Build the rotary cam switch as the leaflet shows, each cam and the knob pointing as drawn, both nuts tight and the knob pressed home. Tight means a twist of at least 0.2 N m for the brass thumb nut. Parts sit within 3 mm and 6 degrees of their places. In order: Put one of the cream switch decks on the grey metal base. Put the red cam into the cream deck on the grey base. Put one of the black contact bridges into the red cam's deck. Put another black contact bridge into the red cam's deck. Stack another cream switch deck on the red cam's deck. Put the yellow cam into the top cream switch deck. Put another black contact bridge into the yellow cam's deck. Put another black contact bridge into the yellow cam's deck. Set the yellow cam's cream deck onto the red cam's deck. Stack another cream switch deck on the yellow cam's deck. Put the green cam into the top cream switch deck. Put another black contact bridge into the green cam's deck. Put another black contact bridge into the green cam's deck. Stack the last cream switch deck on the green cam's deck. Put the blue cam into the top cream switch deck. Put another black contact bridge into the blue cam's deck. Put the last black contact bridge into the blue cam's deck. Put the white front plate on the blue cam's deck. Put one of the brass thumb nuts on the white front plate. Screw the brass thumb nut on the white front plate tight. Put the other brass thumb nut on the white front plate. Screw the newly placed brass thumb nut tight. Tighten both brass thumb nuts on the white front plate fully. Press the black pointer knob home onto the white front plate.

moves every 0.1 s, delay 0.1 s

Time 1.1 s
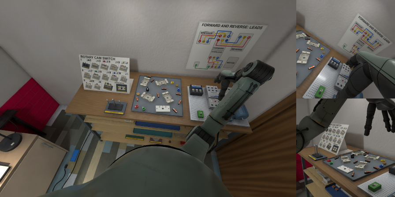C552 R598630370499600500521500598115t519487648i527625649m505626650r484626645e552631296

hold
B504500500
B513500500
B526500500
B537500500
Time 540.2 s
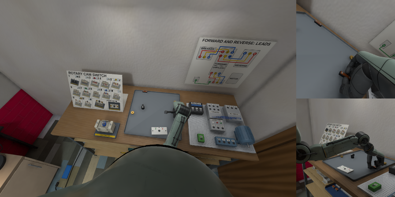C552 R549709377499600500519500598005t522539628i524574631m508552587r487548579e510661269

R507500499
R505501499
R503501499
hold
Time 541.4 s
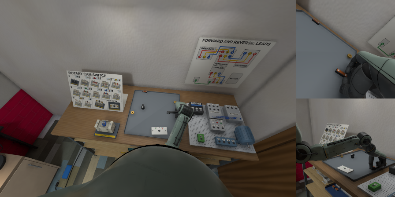C552 R553710377499600500519500598004t522539628i524573630m508552589r487548580e511660270

Rt500503500i500495500
Rt500499500i500499500
Rt500501499i500498499m500500498r500500498
Rt501502498m500500496r500500496
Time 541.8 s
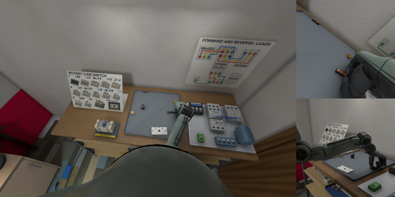C552 R553710376499600500519500598000t522542629i524570631m508552589r487548580e511660269

Rt501504499i501497499
Rm500500496r500500496
Rm500500496r500500497
Ri500496499m500500496r500500497
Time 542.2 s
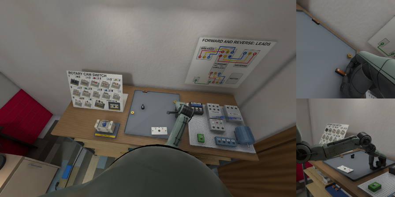C552 R553710376499600500519500598000t523543628i525569630m508552584r487548574e511660269

Rm500500496r500501497
Rm500500497r500501497
hold
Rm500501498r500501498
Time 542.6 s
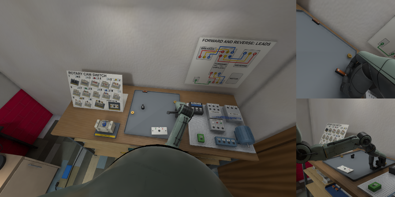C552 R553710376499600500519500598000t523543628i524569630m508552579r487549571e511660269

R500500500
R500499500
R500496500
R500493500
R500491501
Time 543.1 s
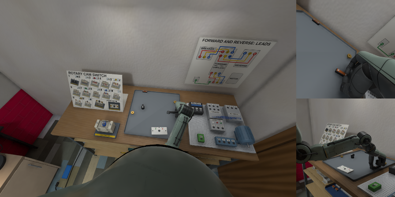C552 R552709376499600500519500598000t523543628i524569631m508553578r487550569e511660269

R500490501
R500490500
R500491500
R500493500
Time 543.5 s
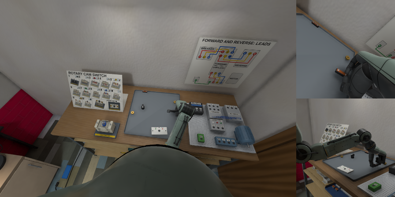C552 R552705376499600500519500598000t523543628i524569631m508553578r487550569e511660270

hold
hold
hold
R497496500
R494492499
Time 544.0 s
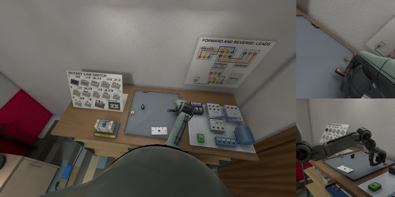C552 R552703376499600500519500598000t523543628i524569631m508553578r487550569e511660270

R491487498
R488484498
R486484498
R485486498500499500500
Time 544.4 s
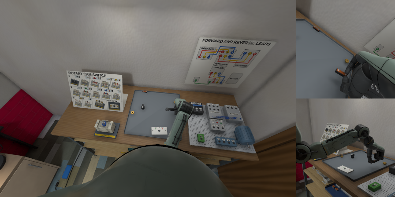C552 R549698376499600500519500598000t523543628i524569631m508553578r487550569e510660269

R481488497500494500500
R475490497499489501500
R468492496499486501500
R464492495500483500500
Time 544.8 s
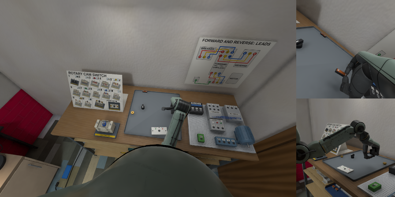C552 R540692375499600500510500599000t523543628i524569631m508553578r487550569e508661268

R461493494500482500500
R460493494499481501500
R459493494499481501500
R459492495500481501500
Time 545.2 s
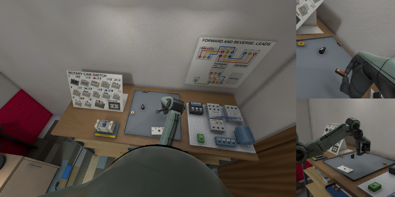C552 R523689372500600500483500599000t523543628i524569631m508553578r487550569e505662266

R459492494500482501500
R459493494499482501500
R459494494499481501500
R458494494500481501500
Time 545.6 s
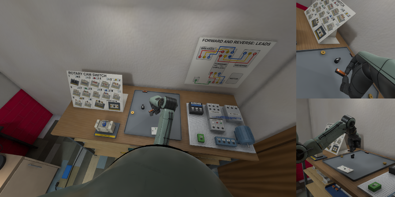C552 R504686369500600499457501590000t523543628i524569631m508553578r487550569e503662267

R458495494500482501500
R458497494500484502500
R457498494501484502500
R457499493501484501500
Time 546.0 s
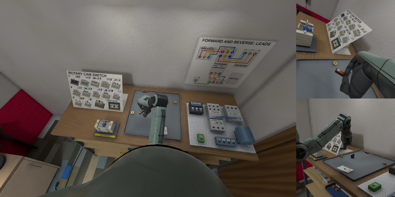C552 R485684367500600499434500575000t523543628i524569631m508553578r487550569e500661268

R457500493501484501500
R457500494501484501500
R457500494501484501500
R457500494501484501500
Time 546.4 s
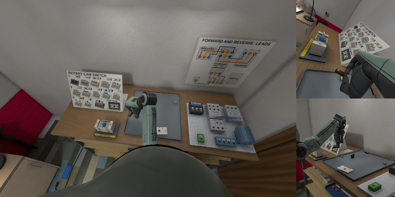C552 R466684364499600501418499557000t523543628i524569631m508553578r487550569e497661270

R458500494501484501500
R459499493501485501500
R463500493500486501500
R469500494500488501500
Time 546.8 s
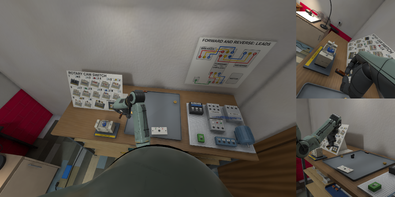C552 R445684360499600503405498533000t523543628i524569631m508553578r487550569e491659275

R475501494501492501500
R480502492502496501500
R484503490502498501500
R486503489502499501500
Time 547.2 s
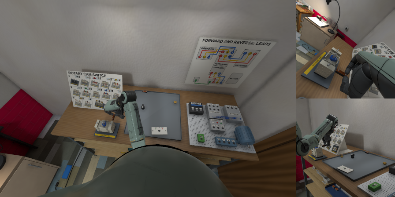C552 R435684358498600504403497522000t523543628i524569631m508553578r487550569e489659275

R488504491
R492503493501499500500
R496501496
hold
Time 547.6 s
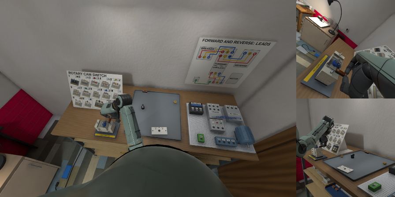C552 R430686354498600506402497521000t523543628i524569631m508553578r487550569e488660272

hold
hold
R499502500499499502500
R498504500498498503500
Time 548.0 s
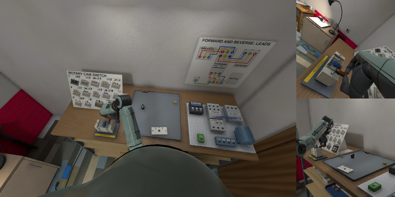C552 R429686353497600506402496520000t523543628i524569631m508553578r487550569e488660272

R499505499
R500504498500499500500
R500503498
R500503498501500500500
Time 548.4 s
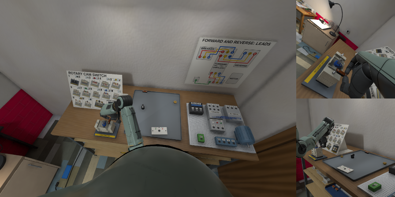C552 R429688353495600505402494518000t523543628i524569631m508553578r487550569e488660271

R500502498501500500500
Rt499503499i501496498r500501500
hold
hold
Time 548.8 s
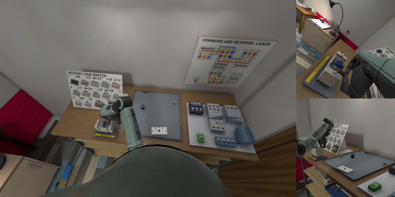C552 R429688352495600506402494518000t522543628i525569631m508553578r487551569e489660270

hold
R500501499
R500501499500499500500
R500501499
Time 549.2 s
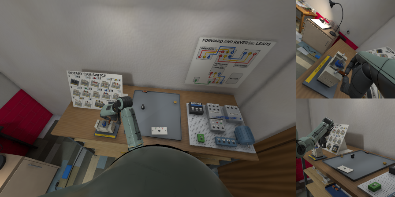C552 R429689352495600506402494518000t521543628i525569631m508553578r487551569e489661270

R500501499
hold
hold
hold
Rt500501499i500498499
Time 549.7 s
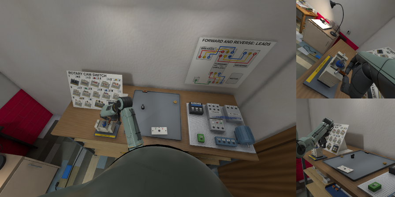C552 R429689352495600505402494517000t521543628i525569631m508553578r487551569e489661270

Rt499500500i500499500
Rt500499500i500501500
hold
Rt500499500i500501500
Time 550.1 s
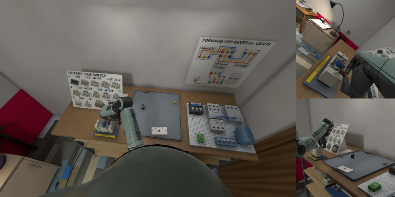C552 R429689352495600505402494517001t521541629i524570631m508553578r487551569e489661270

Rt500498500i500502500
Rt500494500i499506499m500500501
Rt501494500i499507499m500499505r500498505
Rt501496500i499505500m500500507r500499506
Rm500500507r500499507
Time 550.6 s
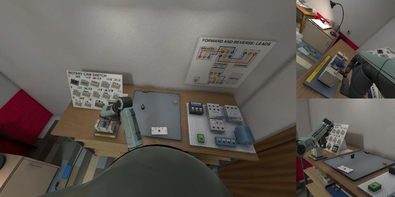C552 R429689352495600505402494517008t521537628i524575630m508553579r487551570e489661270

Rm500500506r500499505
Rm500500504r500499504
Rm500500503
hold
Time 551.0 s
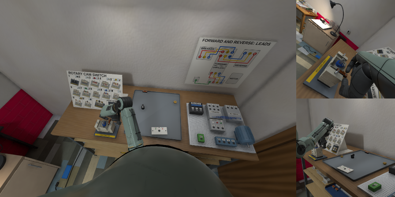C552 R429689352495600506402494517010t522536628i523577631m508553589r487549579e489661270

hold
R501500501t500496500i499503500
R501499503t500498500i500502500
R501497505499499499500t500495500i499505499
R501496505499498499500t500499500i500502499
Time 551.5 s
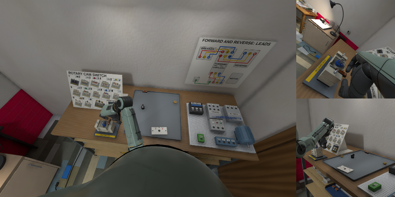C552 R429689353495600505402494517014t522533628i523579631m508553589r487549579e489660271

R503495505499497499500t500496500i499504500
R506494505499497499500i500502500
R510493504498496498500t500495500i499505500
R513493502497496498500t501498500i500502500
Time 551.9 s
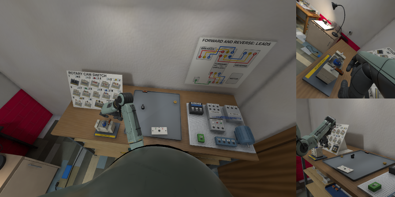C552 R432686355498600503401497512021t522529628i523584630m508553589r487549579e488659276

R514493500498496499500t500496500i499504500
R516495499498496499500t500498500i500502500
R515496498498497498500t499495501i499505501
R513498498498498498500t496493508i498507507
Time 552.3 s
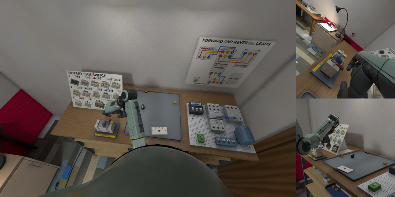C552 R438684355499600500400499507025t522526628i522587630m508553589r487549579e489658279

R510500499499498499500t495490513i497509512
R507500499t498495511i499503506
R504500499t501499500
Rt500499502i500502503
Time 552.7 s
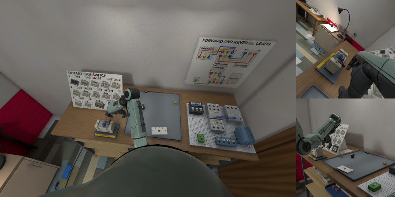C552 R442683354500600499400500505038t518517641i520595640m508553589r487549579e490658279

Rt500495506i499507510
Rt499492509i500505509
Rt498491506i500508506
Rt499494503
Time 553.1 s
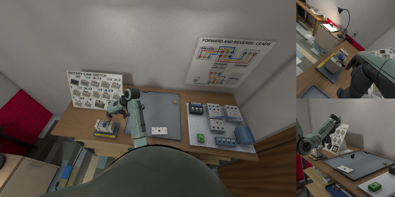C552 R442684354500600499400500505049t518509647i520602649m508553589r487549579e490658279

Rt501497501
Rt503498501
Rt501499500
Rt500499500
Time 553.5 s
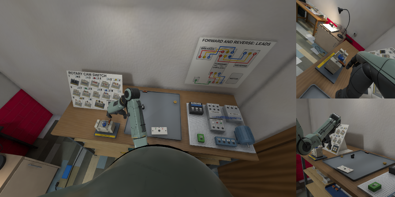C552 R442684354500600499400500505055t520506649i519607650m508553589r487549579e490658279

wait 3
R500500498
R500500497
R500500496
R500500496
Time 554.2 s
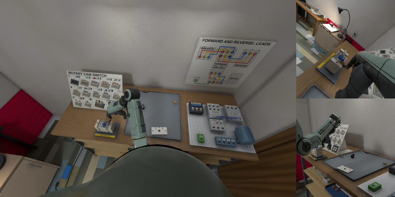C552 R442683353500600499400500505055t519506649i519607650m508553589r487549579e490658278

R500500496
R500500497
R500500498
R500499498
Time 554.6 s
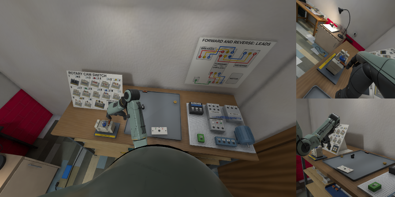C552 R442684351500600499400500505055t519506649i519607650m508553589r487549579e490659277

hold
hold
hold
R500500498
R500500497
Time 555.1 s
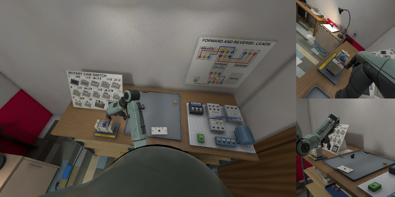C552 R442683351500600499400500505055t519506649i519607650m508553589r487549579e490659277

R500500496
R500499496
R500499497
R500500497
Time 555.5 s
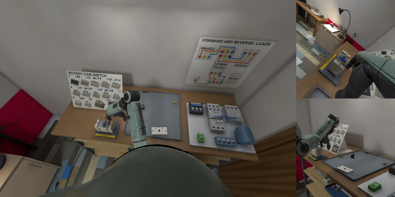C552 R442683350500600499400500505055t519506649i519607650m508553589r487549579e490659276

R499500496
R498500496
R499500496
R499500497
